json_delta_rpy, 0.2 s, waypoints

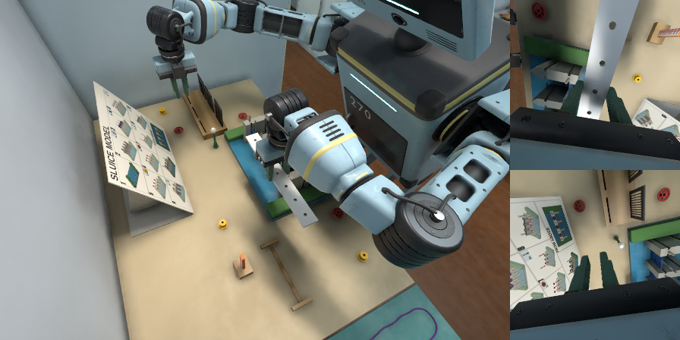R 579 -354 237, 1 0 -100, -100 1 -1, 18. L 444 33 202, 0 1 -100, 100 -1 0, 39. Base. Camera 690 380 757, -28 -54 -79, -90 44 1

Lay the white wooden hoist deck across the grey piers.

{"right": {"position": {"x": 0.0, "y": 0.0, "z": -0.1}}, "left": {"position": {"x": -16.3, "y": -49.8, "z": 0.0}, "rotation": {"roll": -0.3, "pitch": 0.0, "yaw": 0.0}, "grip": 0.27}, "base": {"forward": 0.1, "left": 0.0, "turn_left": 0.0}}
